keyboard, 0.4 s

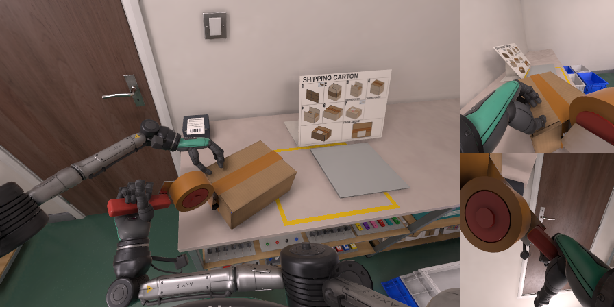R -186 349 267, 22 -73 65, -52 48 71, 40, tips -12 -14 116, 20 41 64, 5 40 65, -9 34 62, -20 32 62. L -52 476 393, 48 80 -36, -83 29 -48, 27, tips 16 -26 124, 21 -68 125, 4 -68 126, -12 -69 122, -28 -71 109. Base. Head 0 45. Camera 1430, 0 72 69, 100 0 0

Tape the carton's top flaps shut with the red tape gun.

R> d16 r12 w10 k2 j4 z2 L> z18
